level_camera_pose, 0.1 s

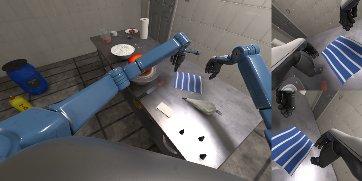R 570 540 649, 0 100 -1, 13 1 99, 52, tips 21 29 176, 30 103 178, 6 103 178, -18 104 173, -39 107 155. L 334 527 723, -1 100 -1, -46 -1 -89, 52, tips 21 -30 177, 30 -103 178, 6 -103 178, -18 -104 173, -39 -107 155. Camera 653, 0 75 66, 100 0 0
R642635412500600499513501599052t500500500i500500500m500500500r500500500l500500500 L584632431499600499454499411052t500500500i500500500m500500500r500500500l500500500

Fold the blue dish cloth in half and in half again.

R643635412500600500513500599053t500499500 L584633431500600500454500411053i500499500m500501500
